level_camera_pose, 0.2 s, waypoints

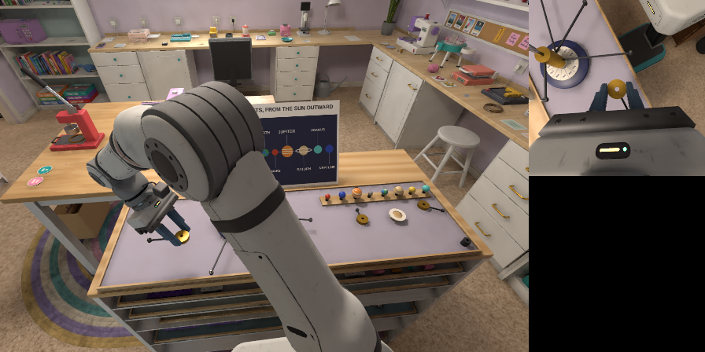R -210 533 366, 48 87 -14, -28 0 -96, 33. Base. Camera 658, 0 67 74, 100 0 0
R447633341548587486472500404033 B500500500

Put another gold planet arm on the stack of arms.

R461620353549586490479500402001
